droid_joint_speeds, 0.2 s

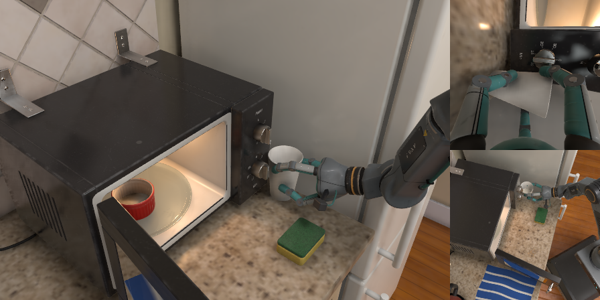R joints 88 35 122 97 71 -149, 274 -544 74, 79 -52 -31, -5 -56 83, 67, tips 0 -23 146, 31 18 147, -57 32 151. Torso joints 504. Camera 476 200 694, -7 -81 -58, -100 9 0

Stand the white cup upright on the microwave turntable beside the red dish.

[0.01, -0.03, 0.02, -0.02, 0.03, 0.01, 0.63, 0.000, 0.000, 0.000, 0.000, 0.000, 0.000, 0.000, 0.000, 0.000, 0.000]
